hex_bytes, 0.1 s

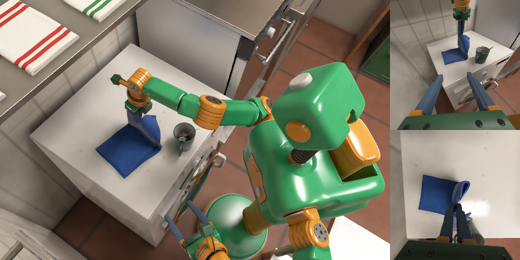R -127 832 497, -13 98 11, 60 -1 80, 6. L 22 782 172, -46 53 71, 84 1 54, 60. Camera 1837, 7 88 48, 100 -8 0

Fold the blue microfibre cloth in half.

800800800800800800E8480080080080080080040E
